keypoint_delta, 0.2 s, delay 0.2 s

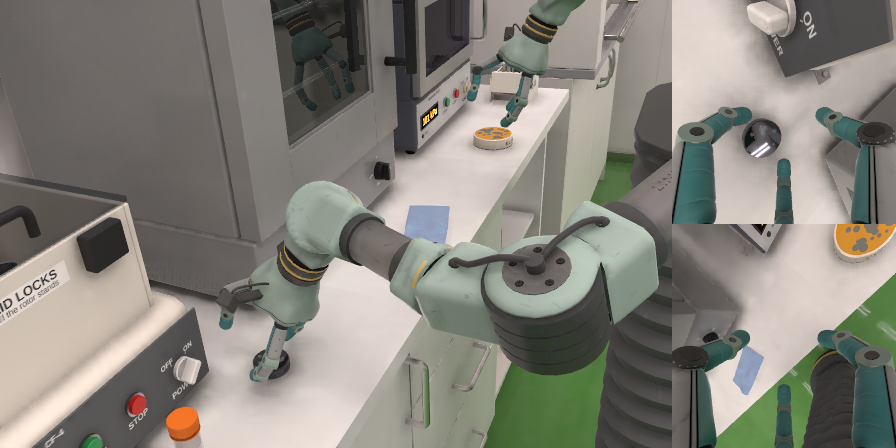R 280 422 1232, -41 90 14, 85 43 -31, 87, tips 0 -51 147, 44 25 147, -45 26 147. L -154 541 700, -48 85 19, -79 -52 32, 81, tips 0 48 147, 42 -25 146, -42 -24 147. Camera 582, -4 47 88, 100 9 0

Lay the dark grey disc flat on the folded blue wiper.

R500500500504502499496498502t500500500i500500500m500500500 L501514500506504498492495503t500497500i497502500m503502500
